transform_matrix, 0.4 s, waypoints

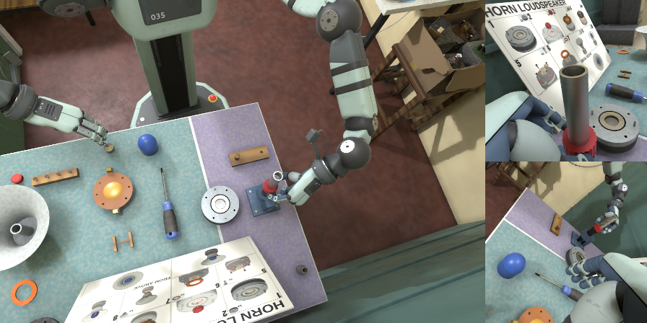R 336 -282 199, 0 0 -100, 48 88 0, 81, tips 13 -10 103, 18 89 104, 3 89 105, -11 90 102. L 596 85 127, -45 -49 -75, -73 68 1, 19, tips 13 -17 104, 12 -58 105, 5 -38 53, -8 -36 47. Base. Camera 713 -120 807, -28 22 -93, 38 92 10
right matrix: -0.879 0.476 0.002 0.336 0.476 0.879 -0.003 -0.282 -0.003 -0.002 -1.000 0.199; gripper: 0.081; thumb: 0.013 -0.010 0.103; index: 0.018 0.089 0.104; middle: 0.003 0.089 0.105; ring: -0.011 0.090 0.102
left matrix: -0.505 -0.735 -0.454 0.596 -0.551 0.679 -0.485 0.085 0.664 0.005 -0.747 0.127; gripper: 0.019; thumb: 0.013 -0.017 0.104; index: 0.012 -0.058 0.105; middle: 0.005 -0.038 0.053; ring: -0.008 -0.036 0.047
base: 0.000 0.000 0.000

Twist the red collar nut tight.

right matrix: -0.879 0.476 0.002 0.336 0.476 0.879 -0.002 -0.283 -0.002 -0.001 -1.000 0.199
left matrix: -0.568 -0.641 -0.516 0.596 -0.477 0.767 -0.428 0.084 0.670 0.002 -0.742 0.129; gripper: 0.004; thumb: 0.016 -0.033 0.100; index: 0.014 -0.041 0.100; middle: 0.005 -0.037 0.053
